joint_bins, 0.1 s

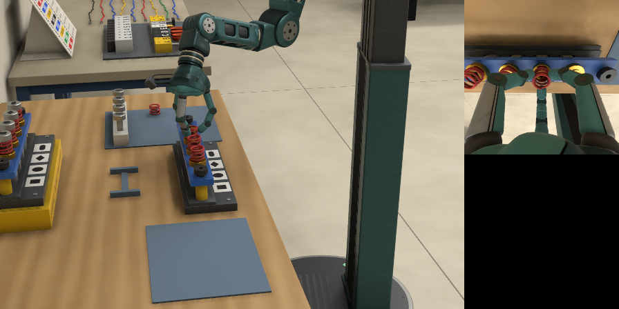R joints -41 16 92 19 -71 152, 395 322 962, 0 1 -100, -36 -93 -1, 29, tips 0 -23 151, 19 11 151, -20 11 151. Torso joints 832. Base. Camera 270 2016 1627, 1 -92 -40, -100 -1 -1

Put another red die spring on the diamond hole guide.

128 128 129 128 128 128 47 128 126 128 130 129 129 126 129 129 128 128 128 128
